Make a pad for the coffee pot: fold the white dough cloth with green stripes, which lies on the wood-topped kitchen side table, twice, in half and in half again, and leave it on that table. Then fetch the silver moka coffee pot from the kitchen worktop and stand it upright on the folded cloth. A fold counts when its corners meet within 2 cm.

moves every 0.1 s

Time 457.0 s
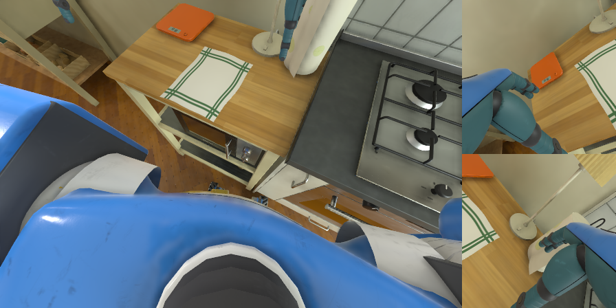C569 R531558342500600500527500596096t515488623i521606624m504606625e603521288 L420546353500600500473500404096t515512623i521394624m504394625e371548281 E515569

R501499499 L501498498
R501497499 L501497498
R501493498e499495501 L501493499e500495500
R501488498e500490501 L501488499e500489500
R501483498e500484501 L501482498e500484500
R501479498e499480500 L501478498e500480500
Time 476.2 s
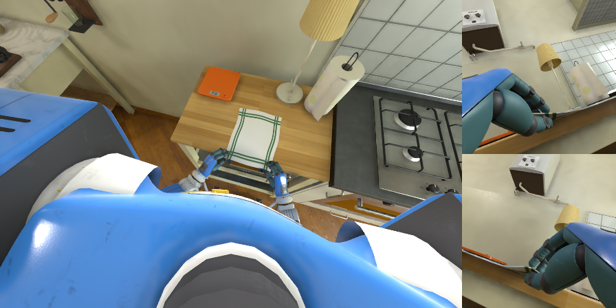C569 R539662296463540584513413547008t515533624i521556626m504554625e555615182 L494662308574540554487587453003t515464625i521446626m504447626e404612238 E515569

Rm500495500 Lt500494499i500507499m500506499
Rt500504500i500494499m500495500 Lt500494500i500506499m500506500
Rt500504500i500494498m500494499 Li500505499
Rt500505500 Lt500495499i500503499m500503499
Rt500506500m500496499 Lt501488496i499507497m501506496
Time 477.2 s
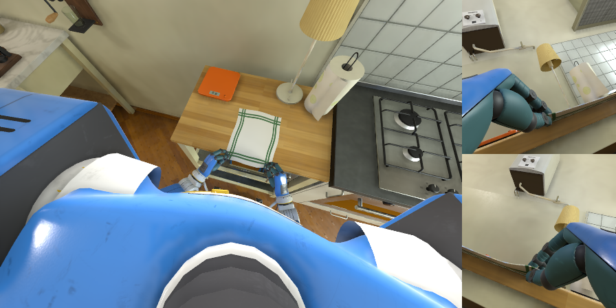C569 R539662296463540584513413547000t514536625i520549625m504548626e555615182 L494662308574540554487587453000t515461625i522452625m504450627e404612238 E515569

L500500500500500500500
hold
hold
R501491502495500501500 L501491502495500501500
R502482505490500502500 L502482505490500503500
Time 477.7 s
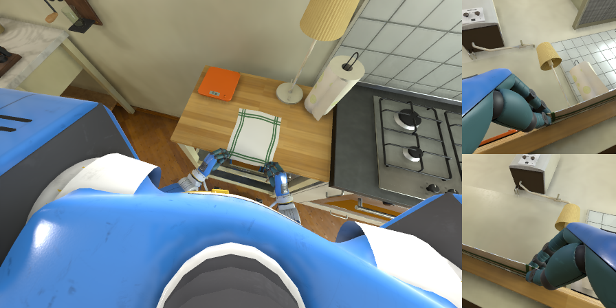C569 R539660296463543582514415551000t514536625i520550625m504548626e555614181 L494660309574543552486585449000t515460625i521451625m504451627e403611237 E515569

R503473508486500504500 L503473508485500504500
R504469511483500505500 L504469511483500505500i499510496
R505468515482500505500 L505468515482500505500
R506469519482500505500 L506470519482500505500
R508473523482500505500 L508473522481500505500
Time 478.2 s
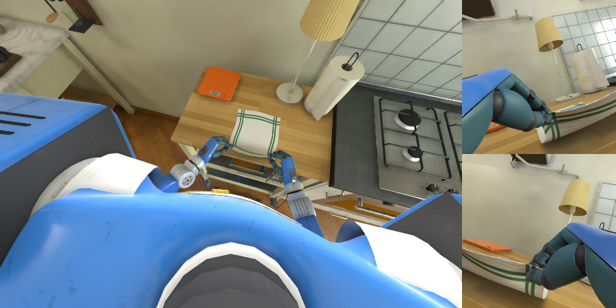C569 R541647303459562567520435573000t515536625i520550625m503548626e568610176 L496647316569562537480565427000t516459625i522451625m504453626e400607230 E515569

R509477525481500505500 L509477525481500505500
R509481527481500505500 L509480527482500505500
R509483529481500505500i500490496 L508483528482500505500
R509486530481500505500 L508486530481500506500
R510489532482500505500 L508489531481500506500
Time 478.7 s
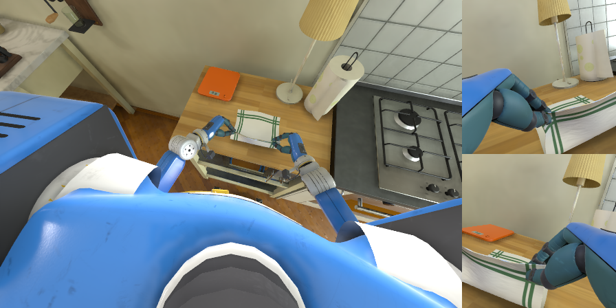C569 R544639316452576544524463590000t515537625i521551626m503548626e594609195 L500639329563576514475537410000t516459625i522450625m504453626e419617228 E515569

R510492533482500505500 L508493532481500505500e522517548
R509494534481500505500 L508495533481500505500e511512558
R509497533481500504500t501515495 L508498534481500506500e511509562
R509500533481500504500 L508500534482499506500
R509503532481500505500 L509503532482500505500
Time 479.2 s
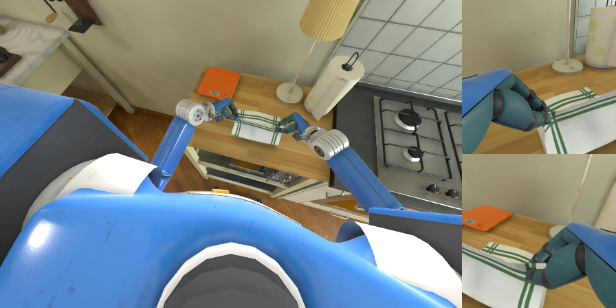C569 R549638332446582518526496596000t516537625i521551626m503548626e609603223 L504638344556582489474505404000t516459625i522450626m504453626e429623254 E515569

R509505532481500505500 L509505531481500505500
R509508531482500505500 L508509531481500505500
R508511530482500505500 L508511530482500506500
R508514527482500505500 L507515528482500506500
R507517525482500505500 L507518526482500505500
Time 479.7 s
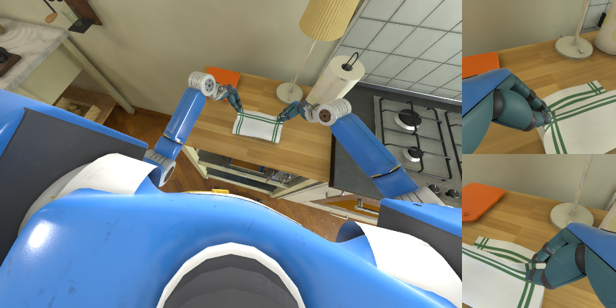C569 R553644346438578492525529593000t516537625i521551626m503548626e610597247 L508644358549578462475471408000t516458625i522450626m504453626e437620281 E515569

R506521523482500505500 L506521522482500505500
R505524520482500504500 L505524519483500505500
R504524515483500504500 L504524514484500505500e514481535
R503523510485500503500 L502523511485499504500e509480532
R502519506488500502500 L500519507489499503500e507484525
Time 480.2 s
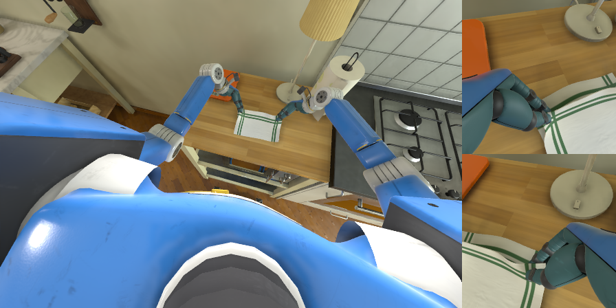C569 R555656353433568471521556580000t516537625i521551626m503548626e601595265 L510656365544568441478444420000t516458625i522450626m504453626e444611298 E515569

R501513503492500502500 L500514504492499503500
R500507500496501501500 L500507500496500502500
hold
hold
hold
